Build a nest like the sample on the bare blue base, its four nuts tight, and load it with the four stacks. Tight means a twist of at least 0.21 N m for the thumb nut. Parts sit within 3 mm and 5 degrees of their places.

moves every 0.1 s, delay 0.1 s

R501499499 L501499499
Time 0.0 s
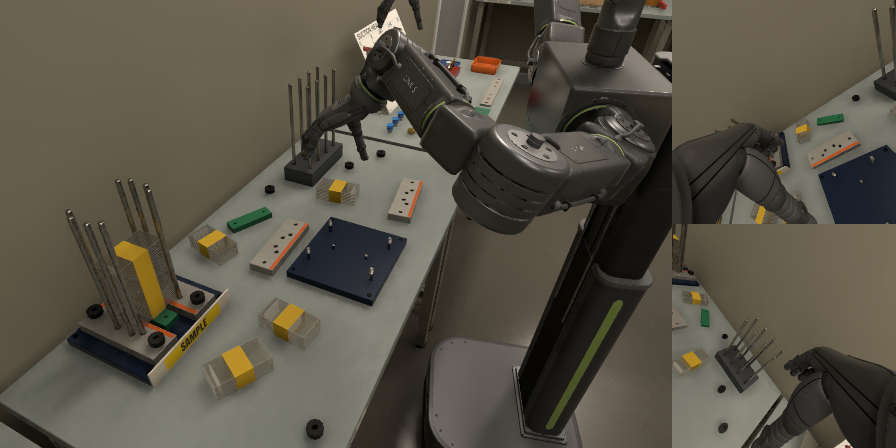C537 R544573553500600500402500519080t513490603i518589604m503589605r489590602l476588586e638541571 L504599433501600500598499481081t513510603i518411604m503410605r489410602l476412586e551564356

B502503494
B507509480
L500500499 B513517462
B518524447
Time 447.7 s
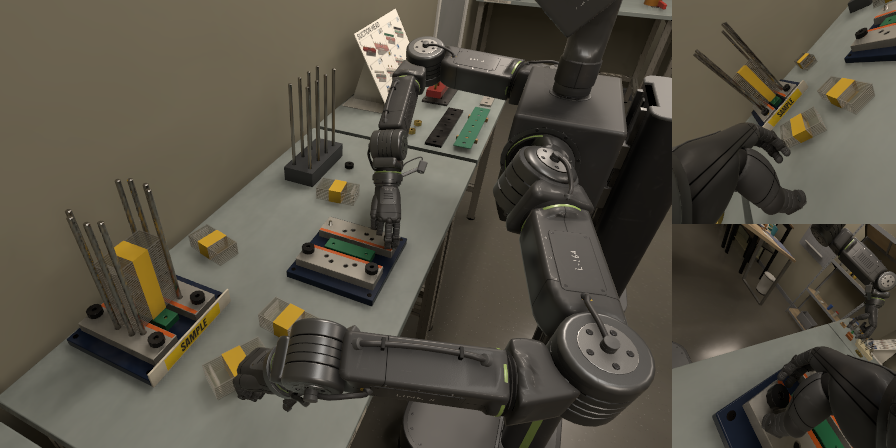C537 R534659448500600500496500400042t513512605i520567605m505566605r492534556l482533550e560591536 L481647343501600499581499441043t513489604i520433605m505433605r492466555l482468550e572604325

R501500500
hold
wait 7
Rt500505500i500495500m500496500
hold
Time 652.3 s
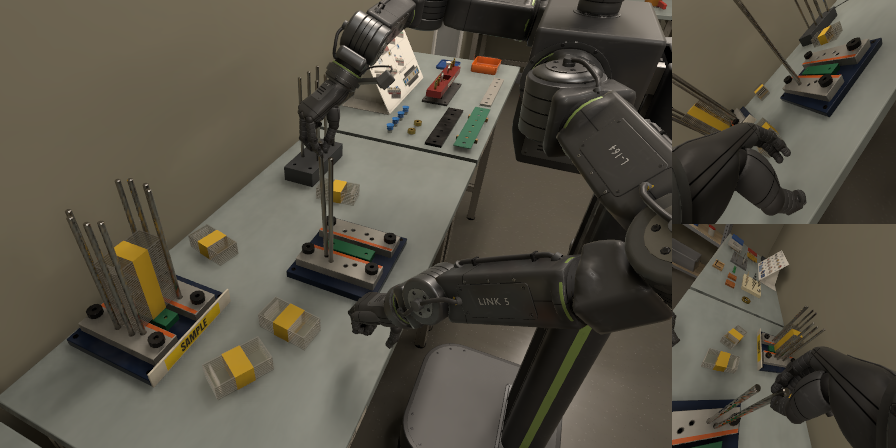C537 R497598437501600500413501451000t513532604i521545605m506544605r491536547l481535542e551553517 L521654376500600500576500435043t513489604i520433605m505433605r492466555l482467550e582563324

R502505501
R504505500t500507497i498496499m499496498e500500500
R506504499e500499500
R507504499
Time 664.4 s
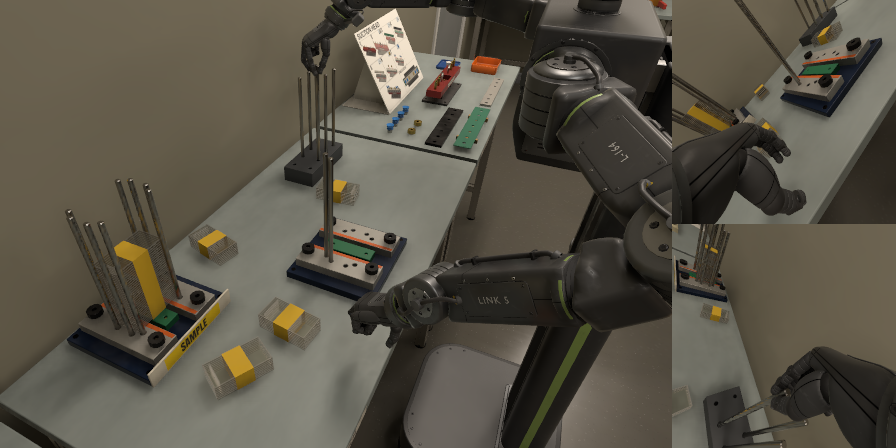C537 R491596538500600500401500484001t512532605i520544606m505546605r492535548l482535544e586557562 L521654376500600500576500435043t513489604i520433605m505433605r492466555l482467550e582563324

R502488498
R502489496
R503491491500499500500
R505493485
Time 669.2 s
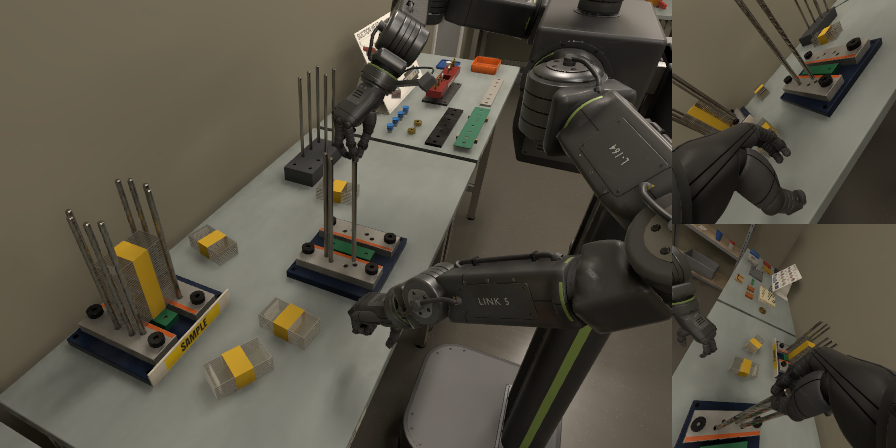C537 R512596429500600500417500444001t512532605i520544606m505546605r492535548l482535544e552550516 L521654376500600500576500435043t513489604i520433605m505433605r492466555l482467550e582563324

R504503500
hold
hold
hold
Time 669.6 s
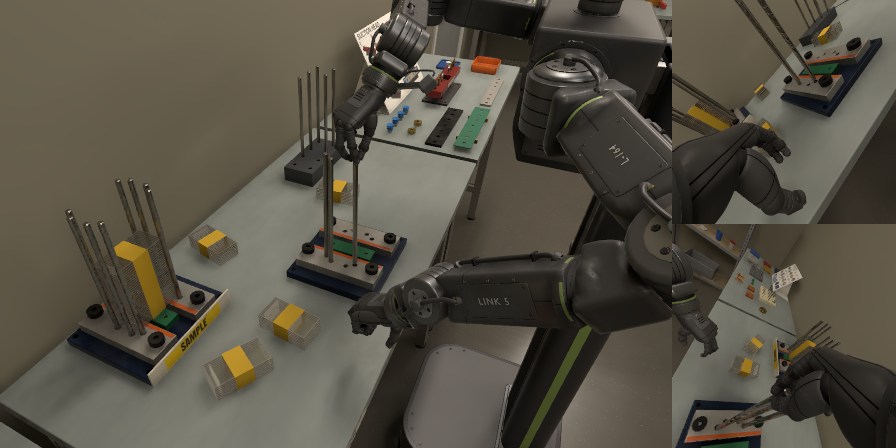C537 R513597429500600500417500444001t512532604i520544606m505546605r492535548l482535544e551551516 L521654376500600500576500435043t513489604i520433605m505433605r492466555l482467550e582563324

hold
hold
hold
hold
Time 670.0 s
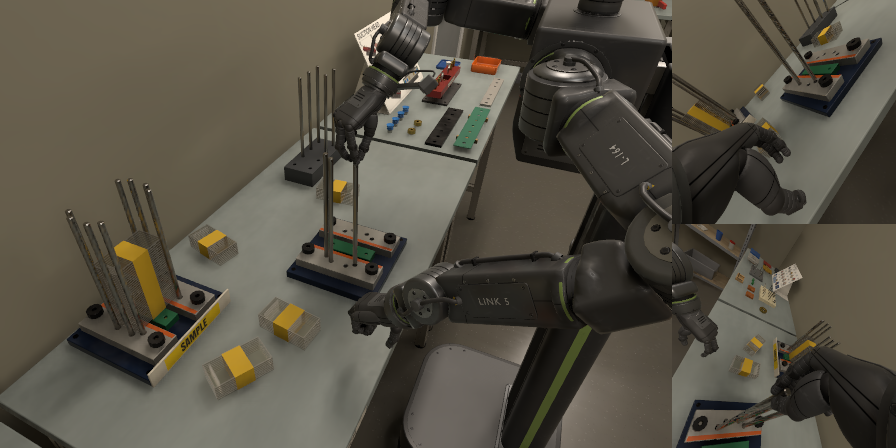C537 R513597429500600500417500444001t512532604i520544606m505546605r492535548l482535544e551551516 L521654376500600500576500435043t513489604i520433605m505433605r492466555l482467550e582563324

hold
R502500501
R501501501
R501502500
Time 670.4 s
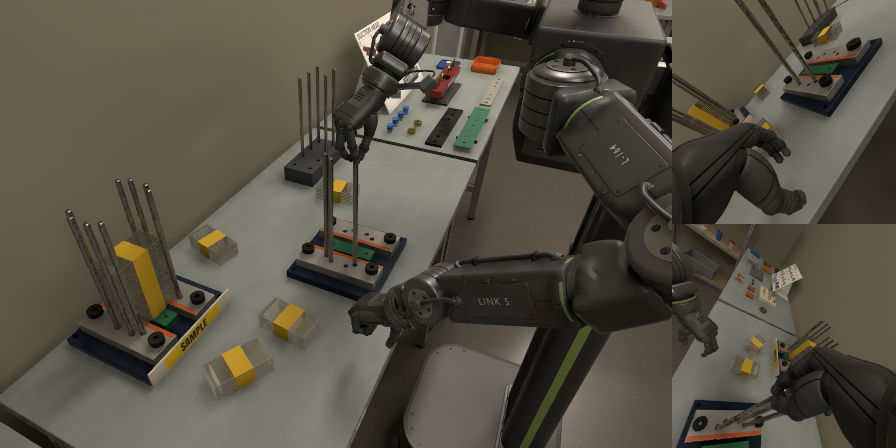C537 R513597429500600500417500444001t512532604i520544606m505546605r492535548l482535544e551551516 L521654376500600500576500435043t513489604i520433605m505433605r492466555l482467550e582563324

R501503500
R502503500
R502503500
R502503500
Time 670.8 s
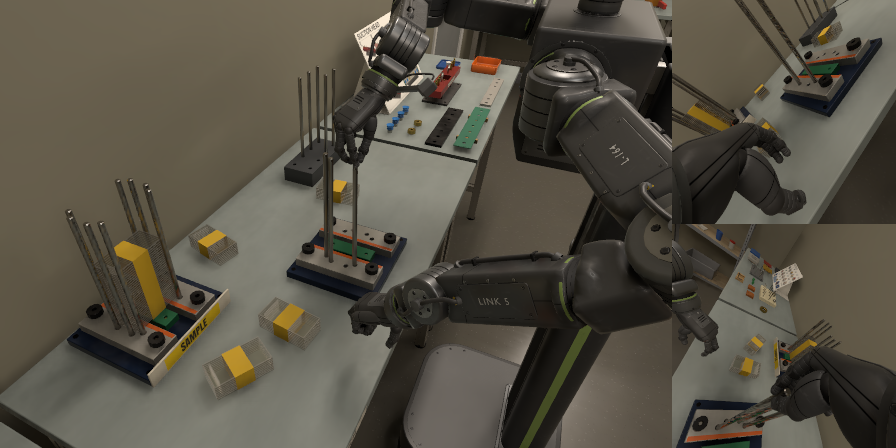C537 R513599428500600500417500444001t512532605i520544606m505546605r492535548l482535544e551552515 L521654376500600500576500435043t513489604i520433605m505433605r492466555l482467550e582563324

R503504501
R504504502
R505504503e500499500
R506504503
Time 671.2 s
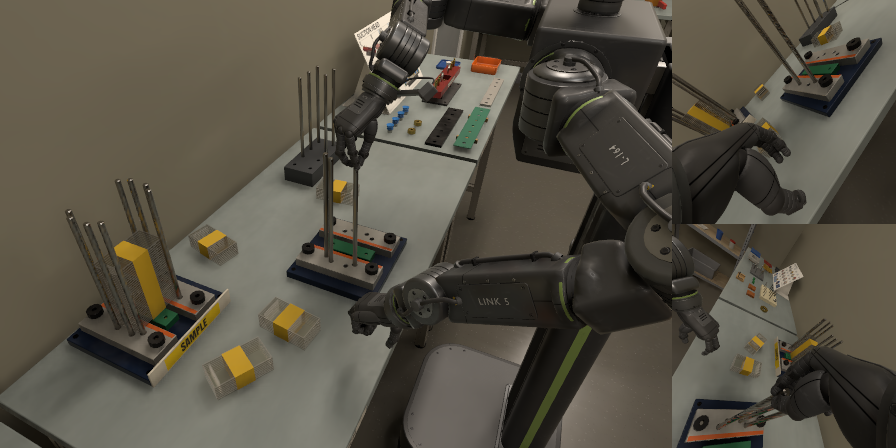C537 R513600428500600500417500444000t512533604i520543606m505545605r492536548l482535544e551552516 L521654376500600500576500435043t513489604i520433605m505433605r492466555l482467550e582563324

R505505502t499506498i499496498m500497499
R504505501e499510500
R503504500e499514500
Re499515500
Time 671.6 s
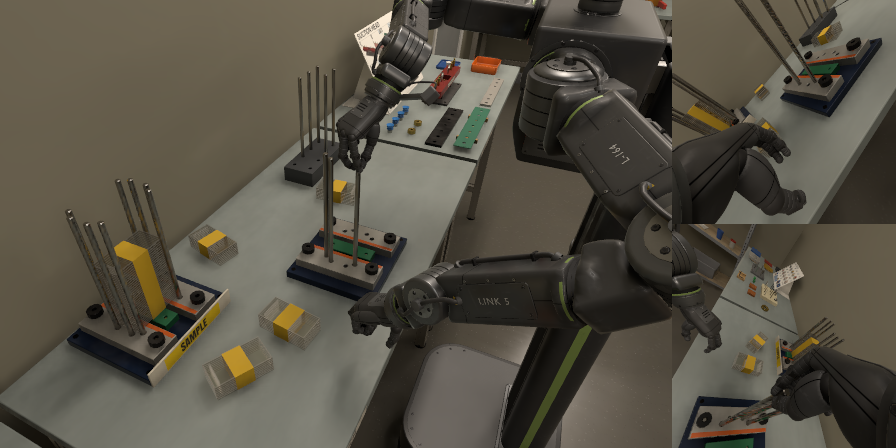C537 R514602429500600500417500444000t511533604i519543605m505546605r492536548l482535544e551553516 L521654376500600500576500435043t513489604i520433605m505433605r492466555l482467550e582563324

R502501501
hold
hold
Rt502505498
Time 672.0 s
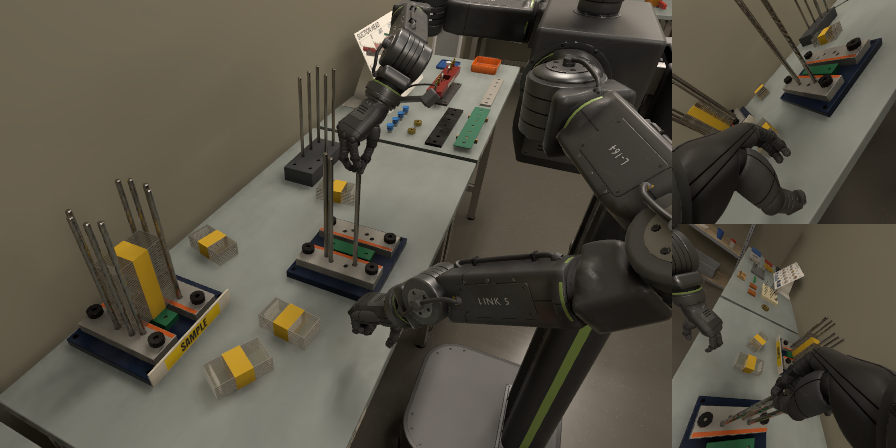C537 R514603429500600500417500444000t511534604i519542605m505545605r492536548l482535544e551557517 L521654376500600500576500435043t513489604i520433605m505433605r492466555l482467550e582563324

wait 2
Rt502503499i500499500m500499499r500500501
Rt502497501i501505501m500504500r500499503l500499503
Rt501489501i501511501m500510500r500498506l500498505
Rt501487501i500510500m500511501r500498506l500498505
Ri500511500m500509501
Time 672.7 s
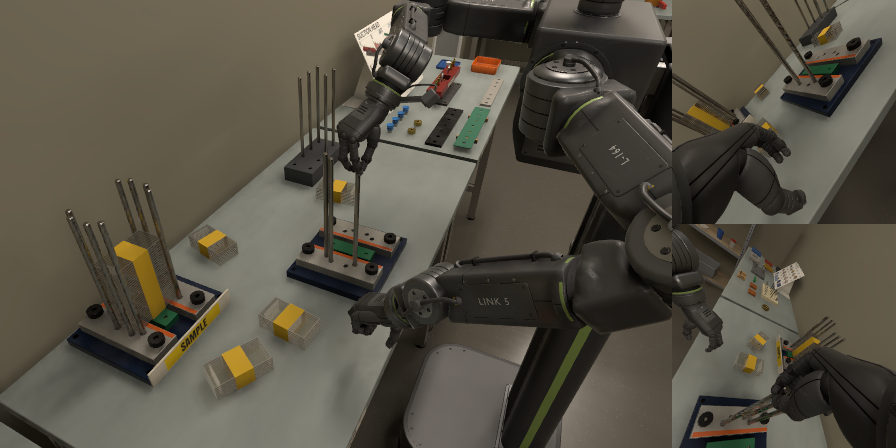C537 R514603429500600500417500444002t513532604i520546606m505548605r492534551l482533547e551557517 L521654376500600500576500435043t513489604i520433605m505433605r492466555l482467550e582563324

Rt500495500i500506500m500504500r500500502
hold
hold
hold
hold
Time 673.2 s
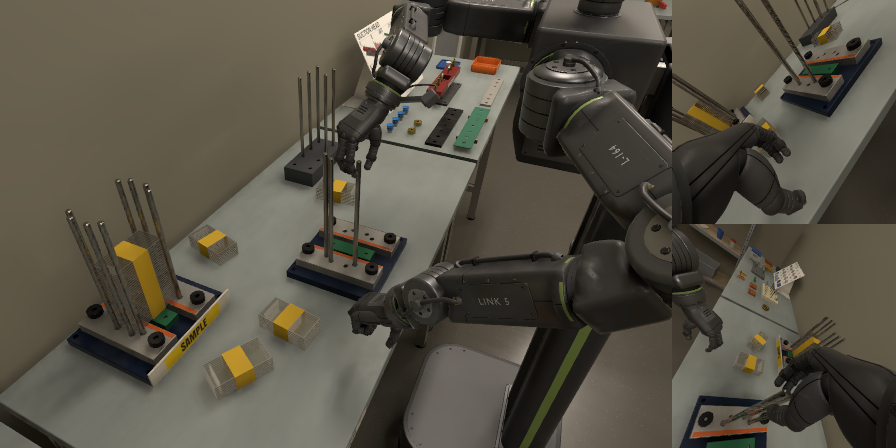C537 R514603429500600500417500444021t513522604i520556606m505557605r492533555l482532550e551557517 L521654376500600500576500435043t513489604i520433605m505433605r492466555l482467550e582563324

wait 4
R502497500t500498500i500502500m500502500
R502494500
R502489500
R501485501
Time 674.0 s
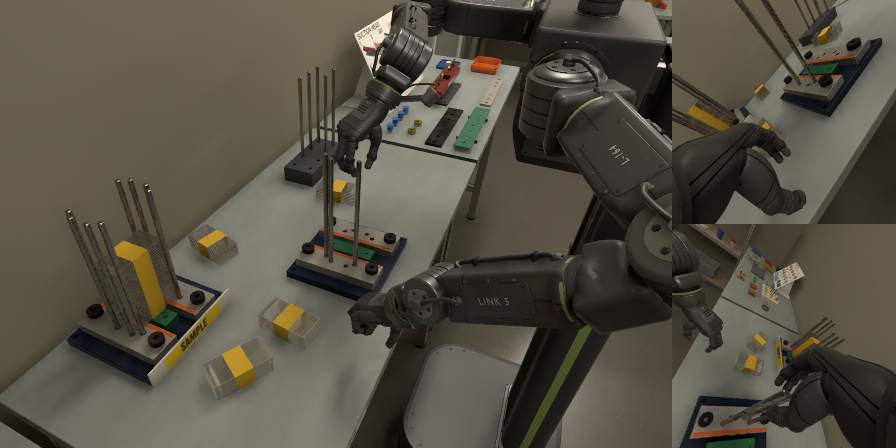C537 R514603429500600500417500444024t513521604i520558606m505558605r492534555l482532550e551557517 L521654376500600500576500435043t513489604i520433605m505433605r492466555l482467550e582563324

R500482505
R499482510500501500500
R496484520500502500500
R493488530500504500500
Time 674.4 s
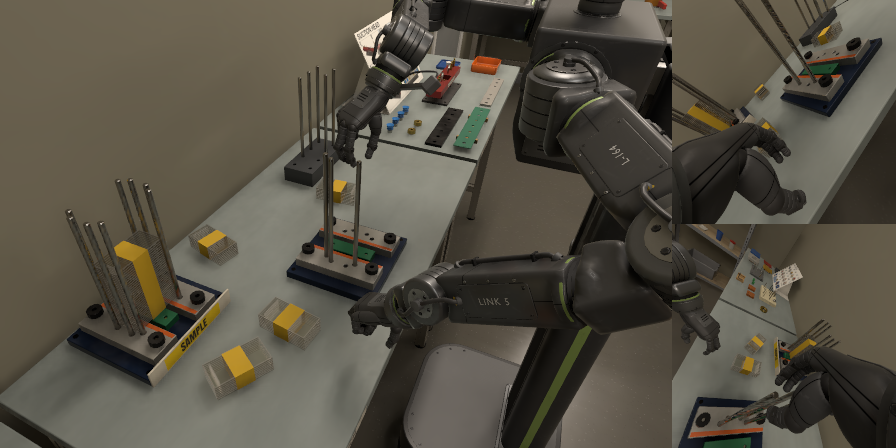C537 R514597430500600500417500444025t513521604i520558606m505559605r492534555l482532550e552554518 L521654376500600500576500435043t513489604i520433605m505433605r492466555l482467550e582563324

R489493543500505500500
R486496552500506500500
R485499557500507500500e518501538
R485500559500507500500e519500536
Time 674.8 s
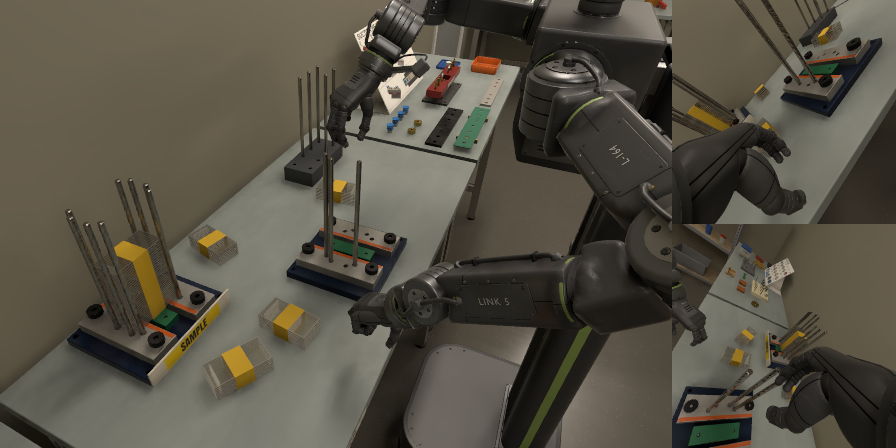C537 R509594445500600499414500450025t513521604i520558606m505559605r492534555l482532550e557554531 L521654376500600500576500435043t513489604i520433605m505433605r492466555l482467550e582563324

R484500560501507500500
R483500561500507500500
R483500561500507500500
R484499560500507500500
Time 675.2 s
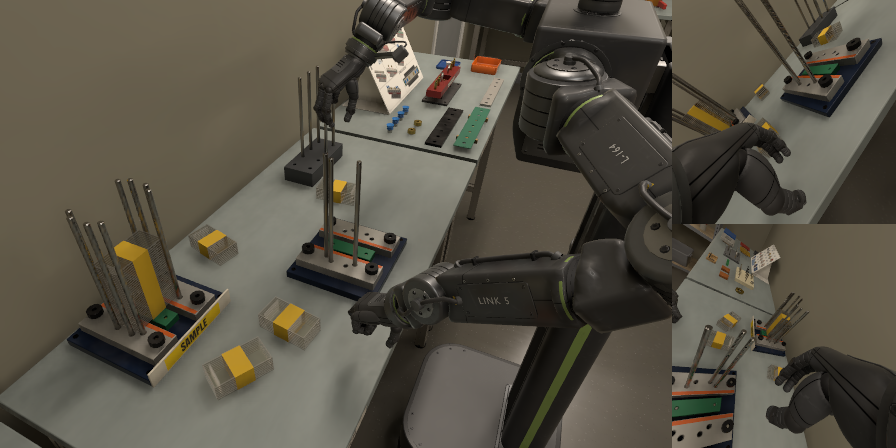C537 R504594463500600500410500456025t513521604i520558606m505559605r492534555l482532550e562554540 L521654376500600500576500435043t513489604i520433605m505433605r492466555l482467550e582563324

R484499560501507500500
R485500559501507500500
R485500560501507500500e519500519
R484500561500507500500
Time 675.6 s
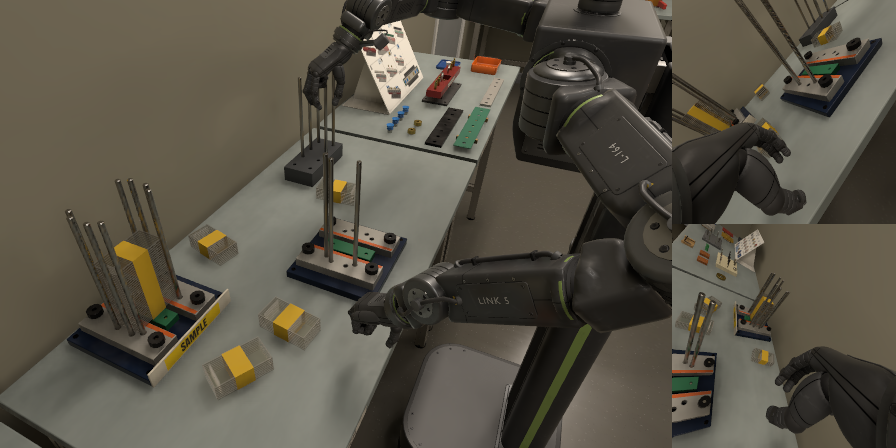C537 R498594484501600499407500464025t513521604i520558606m505559605r492534555l482532550e570556549 L521654376500600500576500435043t513489604i520433605m505433605r492466555l482467550e582563324

R484500561500507501500
R484500561500507501500
R483500561501507500500
R482499562501507500500
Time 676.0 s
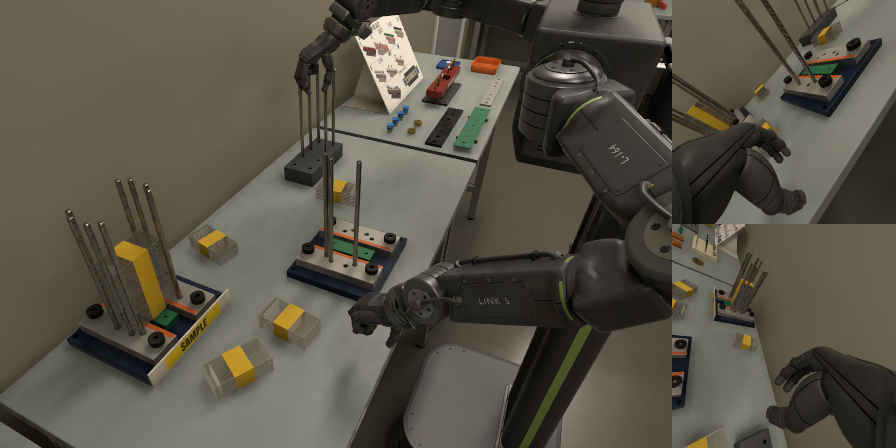C537 R492595505500600499404500471025t513521604i520558606m505559605r492534555l482532550e576557555 L521654376500600500576500435043t513489604i520433605m505433605r492466555l482467550e582563324

R483500560501507500500
R486501558500507501500
R487504553500506501500e501502501
R489506546500505501500
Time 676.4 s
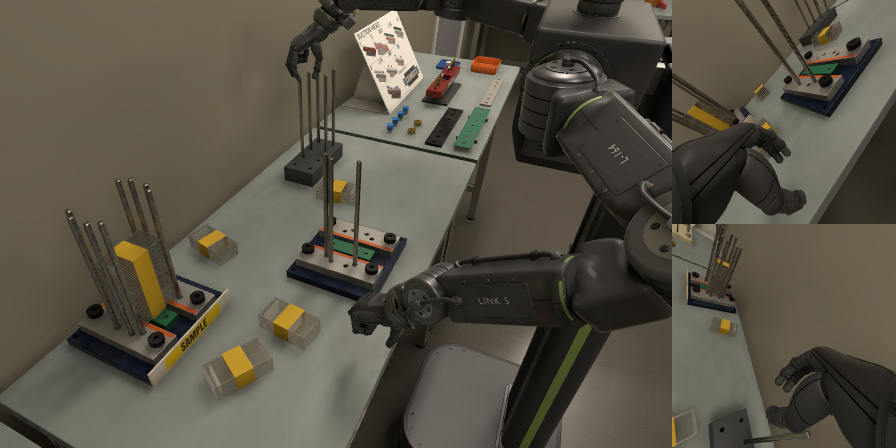C537 R485595525501600499402501479025t513521604i520558606m505559605r492534555l482532550e578558557 L521654376500600500576500435043t513489604i520433605m505433605r492466555l482467550e582563324

R490507537
R493508527501502500500
R496508518
R499506512
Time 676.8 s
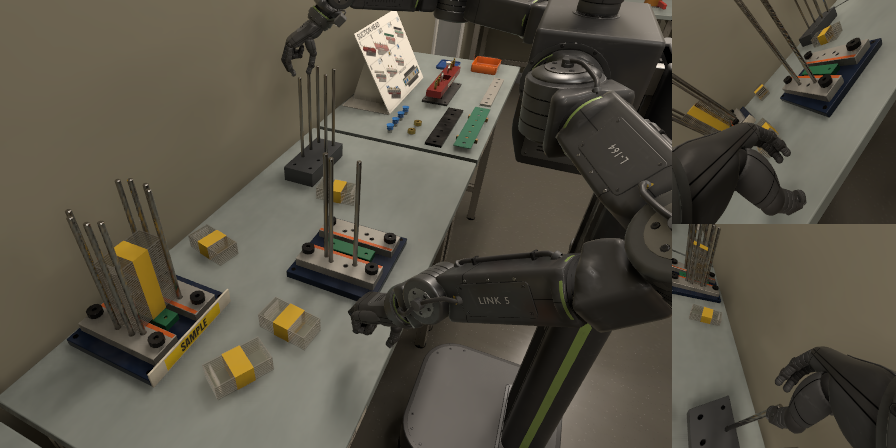C537 R481597539500600499401500484025t513521604i520558606m505559605r492534555l482532550e577560556 L521654376500600500576500435043t513489604i520433605m505433605r492466555l482467550e582563324

hold
R501501503
hold
hold
